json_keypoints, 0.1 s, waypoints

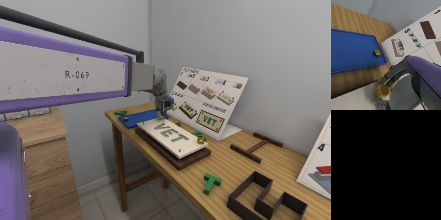R 650 373 70, -1 -2 -100, 84 55 -2, 31, tips 15 24 122, 23 71 123, 6 71 123, -8 31 78, -18 32 70. Base. Camera 186 -230 391, 59 73 -36, 78 -62 2
{"arm": {"points": [651.2, 375.9, 190.0, 629.0, 359.0, 70.5, 671.8, 387.0, 69.5], "thumb": [15.0, 24.3, 122.0], "index": [23.3, 70.5, 122.9], "middle": [6.3, 70.5, 122.5], "ring": [-8.3, 31.0, 78.3], "little": [-18.3, 32.1, 70.5]}, "base": [0.0, 0.0, 0.000]}

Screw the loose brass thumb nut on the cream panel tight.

{"arm": {"points": [651.2, 374.0, 190.8, 638.5, 350.5, 71.1, 662.8, 395.5, 70.6], "thumb": [15.1, 24.1, 122.0], "middle": [6.2, 69.0, 121.8], "ring": [-8.5, 30.8, 77.8], "little": [-17.8, 32.5, 70.4]}, "base": [0.3, -0.6, 0.000]}
